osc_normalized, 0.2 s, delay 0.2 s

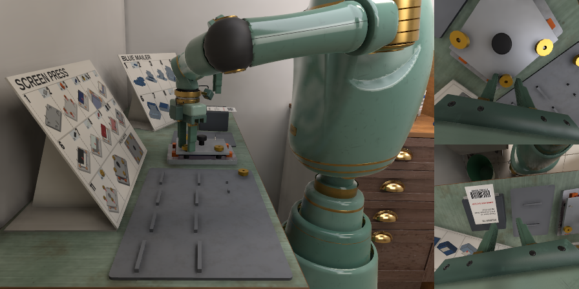R 361 -299 162, 0 0 -100, -13 99 0, 40. L 455 34 54, 0 0 -100, -58 82 0, 36. Base. Camera 429 876 334, -6 -95 -31, -100 5 5

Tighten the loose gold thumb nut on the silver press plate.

[0.000, 0.000, 0.000, 0.000, 0.000, 0.000, 0.27, 0.002, 0.001, -0.001, 0.000, -0.001, -0.012, 0.47, 0.000, 0.000, 0.000]
